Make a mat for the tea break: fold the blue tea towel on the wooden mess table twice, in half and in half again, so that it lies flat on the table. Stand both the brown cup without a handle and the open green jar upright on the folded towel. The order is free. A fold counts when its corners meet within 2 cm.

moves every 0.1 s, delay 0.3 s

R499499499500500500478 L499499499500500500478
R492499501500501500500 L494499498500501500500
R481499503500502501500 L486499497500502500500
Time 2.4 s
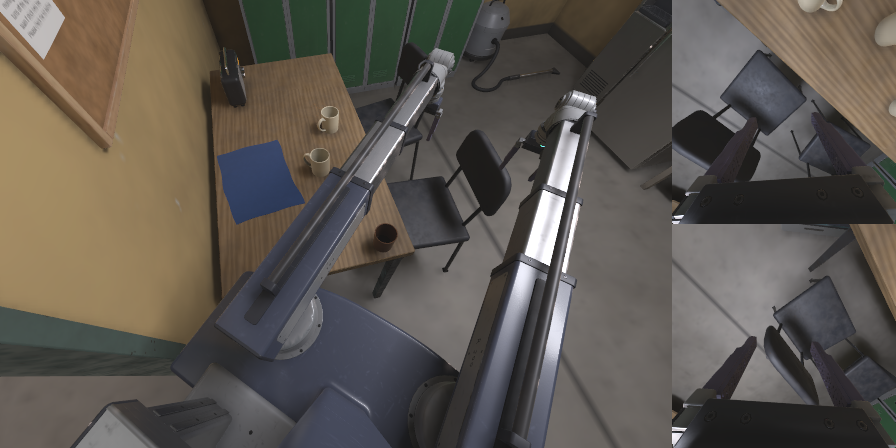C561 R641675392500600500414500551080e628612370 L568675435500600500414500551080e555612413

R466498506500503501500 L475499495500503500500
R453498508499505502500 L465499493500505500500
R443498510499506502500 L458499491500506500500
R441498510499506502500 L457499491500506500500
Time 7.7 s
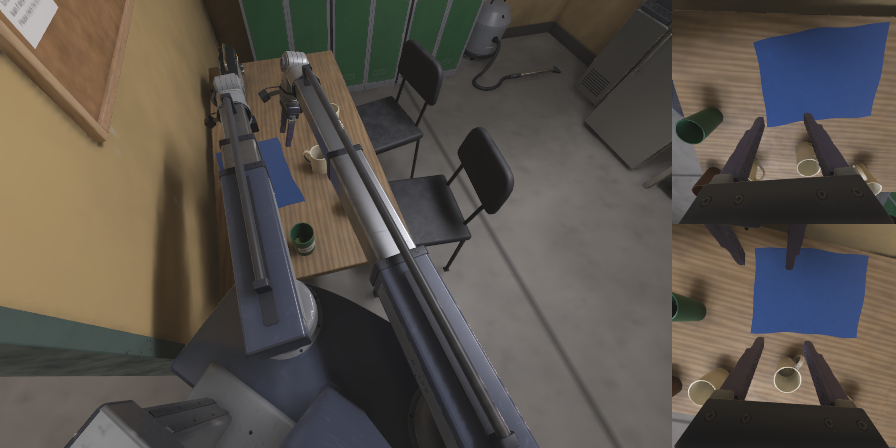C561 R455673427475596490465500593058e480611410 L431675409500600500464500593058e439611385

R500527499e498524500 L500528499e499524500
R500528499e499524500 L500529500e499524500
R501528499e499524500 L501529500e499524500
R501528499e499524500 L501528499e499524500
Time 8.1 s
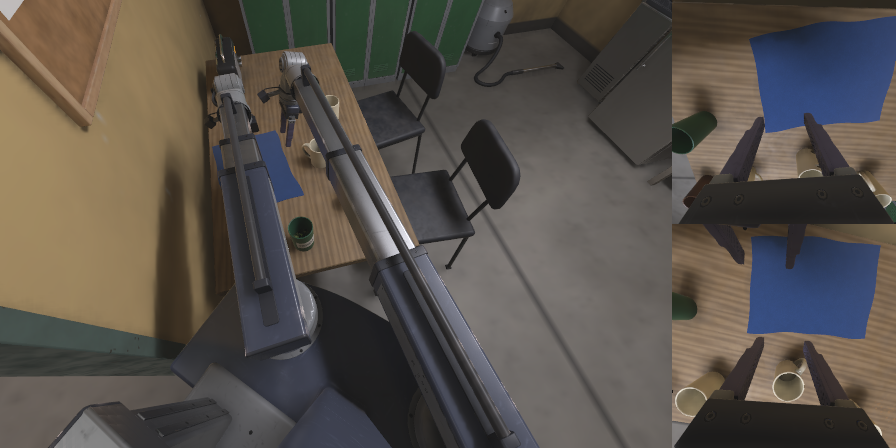C561 R455673427477597491465500593058e479611410 L431675409500600500464500593058e439611385

R501528500e499524500 L501529499e499524500
R501528500e499524500 L500529499e499524500
R501529500e499524500 L501529500e499524500
R501529499e499524500 L501530500e499524500
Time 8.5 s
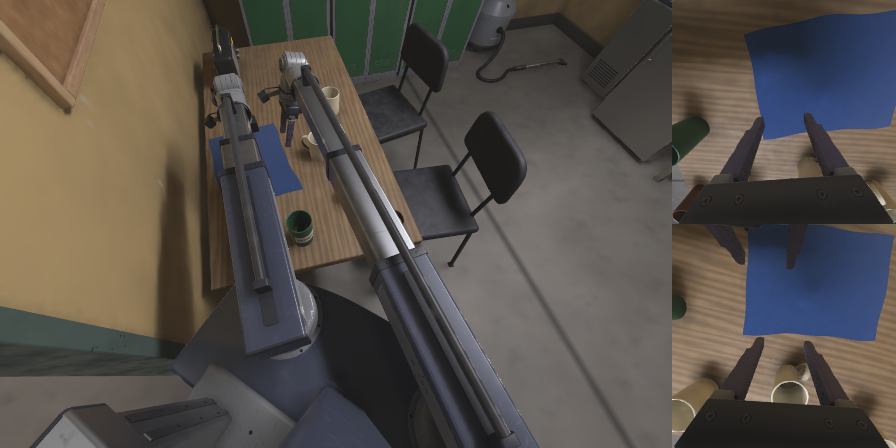C561 R455673427477597491465500593058e479611409 L431675409500600500464500593058e439611385

R500528499e499524500 L501529499e499524500
R500528499e499524500 L500529499e499524500
R500528500e499524500 L500529499e499524500
R501527500e500524500 L501528500e499524500
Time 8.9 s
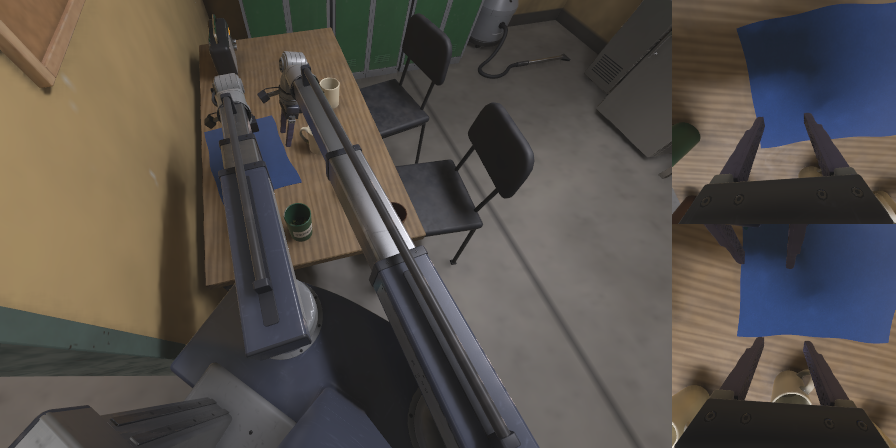C561 R455673427477597491465500593058e479611409 L431675409500600500464500593058e439611385

R501524499e501524501 L501525500e499524500
R501519499e502521501 L501519500e499521500
R501511500e501513501 L501511499e499513500
R501503500
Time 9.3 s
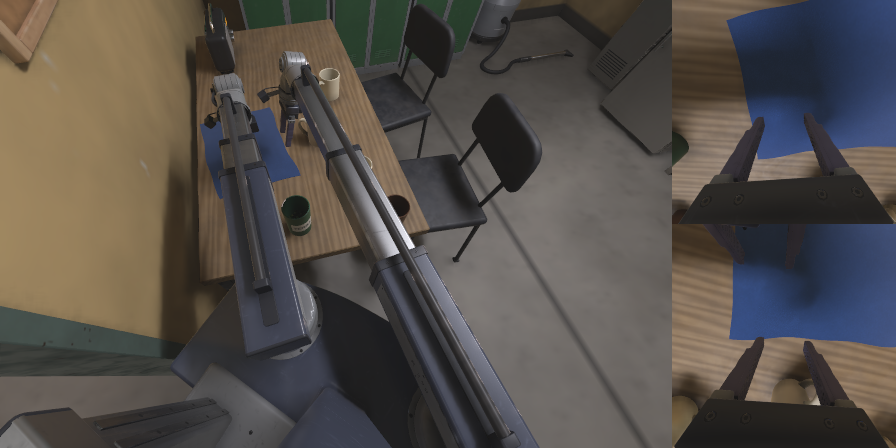C561 R455673427476597491464500593058e479611410 L431675409500600500464500593058e439611385

hold
hold
hold
L500499500
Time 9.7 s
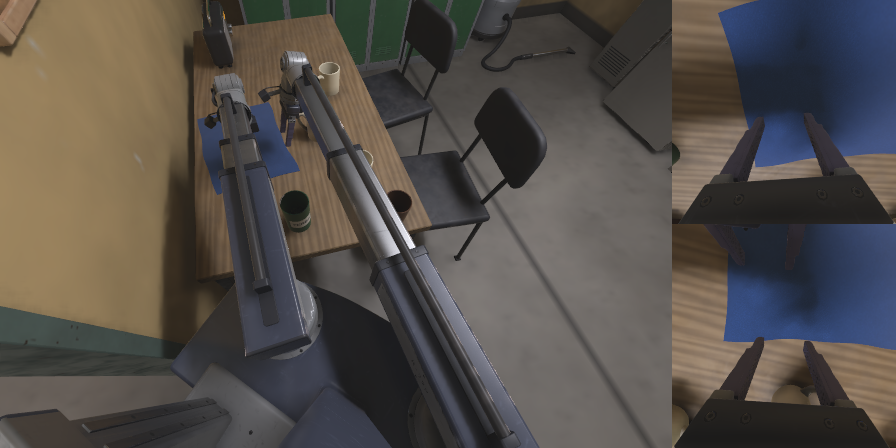C561 R455673427475596490464500593058e480613410 L431675409500600500464500593058e439613385

R500502499e499504500 L500502500e499504500
R500509499e499511500 L500509500e499511500
R501517500e499518500 L501517499e499518500
R501521500e500522500 L501521499e499522500
R501519500e500520500 L501519499e499520500
R500511499e500513500 L500511500e499513500
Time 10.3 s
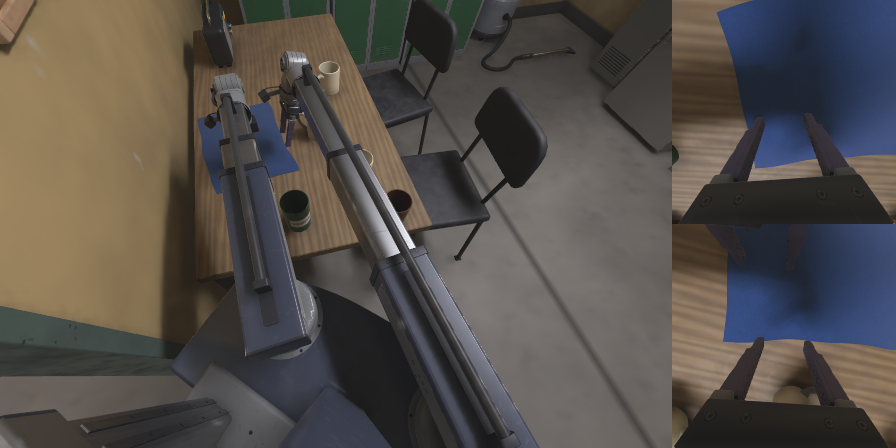C561 R455673427475596490465500593058e479612410 L431675409500600500464500593058e439612385

hold
hold
hold
hold
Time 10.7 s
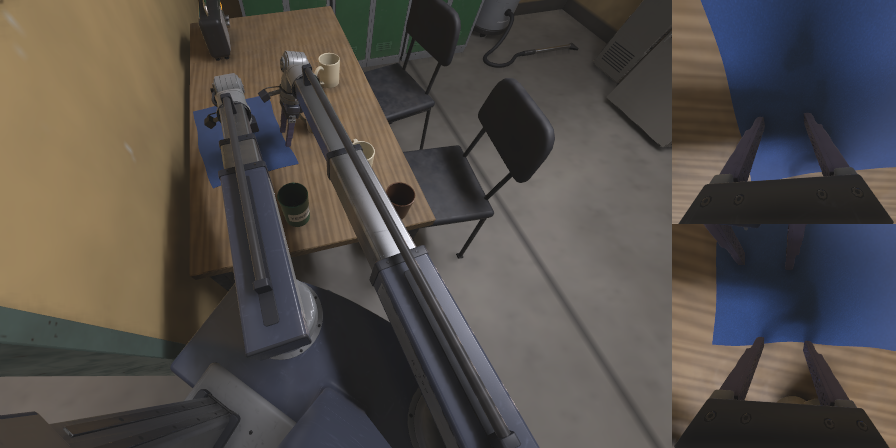C561 R455673427475596490464500593058e480612410 L431675409500600500464500593058e439612385

hold
R501499500 L501499499
R501500500 L501500499
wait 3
L503499496
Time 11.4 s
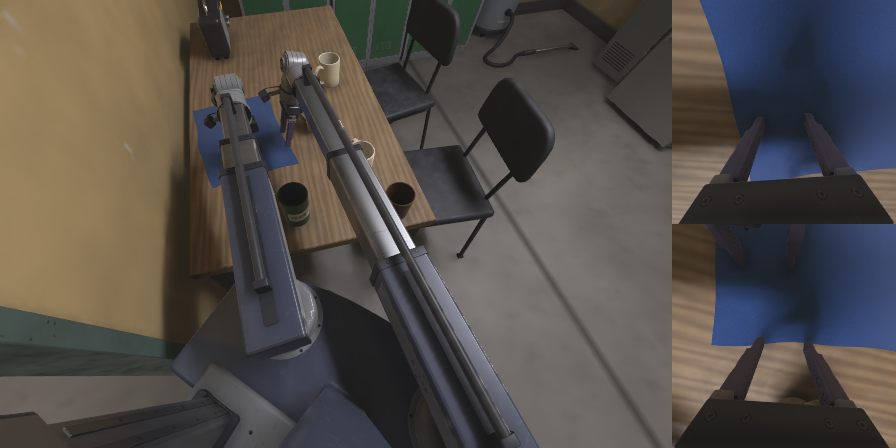C561 R455673427475596490464500593058e480612410 L431675409500600500464500593058e439612385

L507499492
L511499487
L514499484
L515499482
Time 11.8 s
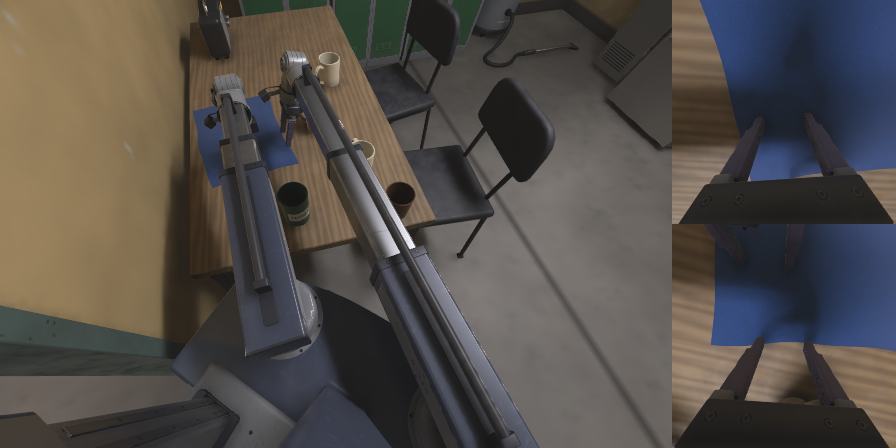C561 R455673427475596490465500593058e479613410 L431675408500600500464500593058e439613385

L515499481
L515499481
L516499481
L516499481
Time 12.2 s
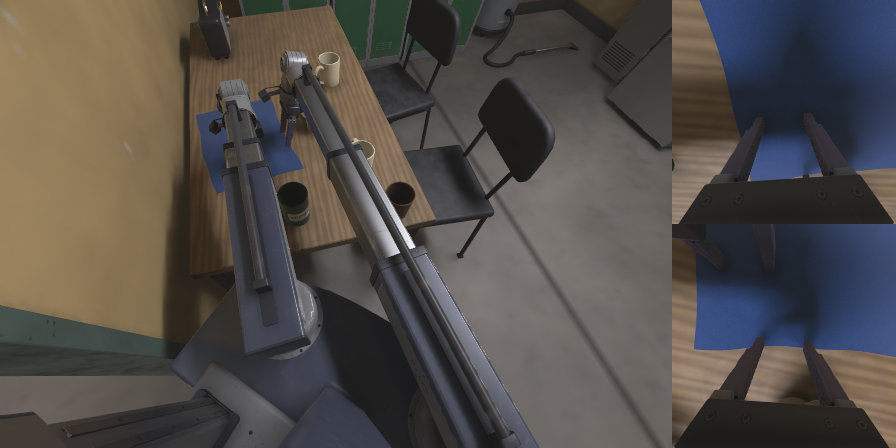C561 R455673427475596490465500593058e479613410 L436675402500600500464500593058e443613379

L515499481
L512499484
L510499488
L506499493499500503500
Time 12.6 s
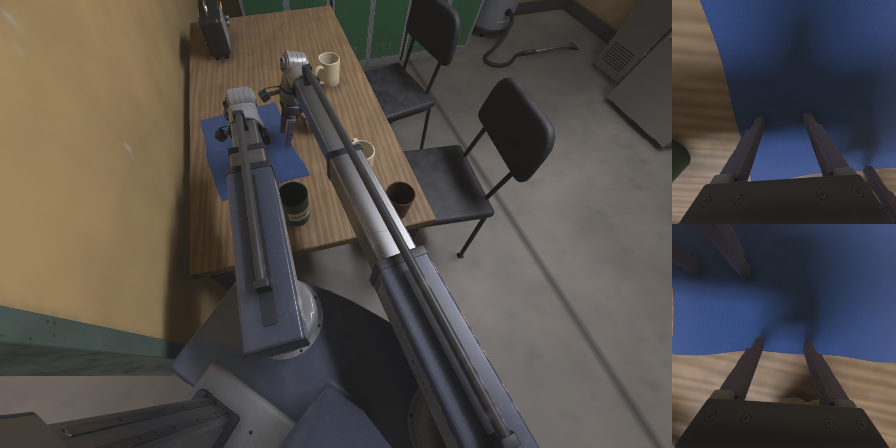C561 R455673427475596490465500593058e479613410 L442675395500600500464500593058e448613372

L504499497497500507500
L502497499495500512500
L499495500494500515500
R502499499 L487494503495500513500
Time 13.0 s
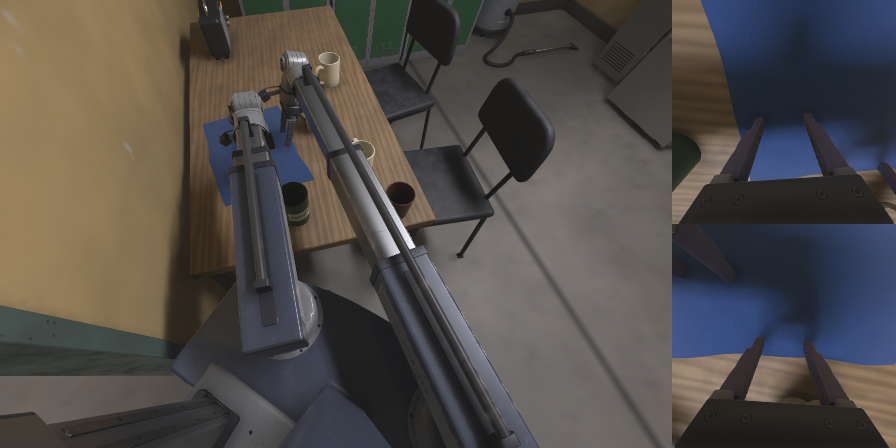C561 R455673428475596490465500593058e479613410 L444675392497600499464500593058e451613368

R502499499501499499500 L472495507497500508500
R503499499 L458497510
R503500499501499499500 L450498512
R504500498500500498500 L447499514
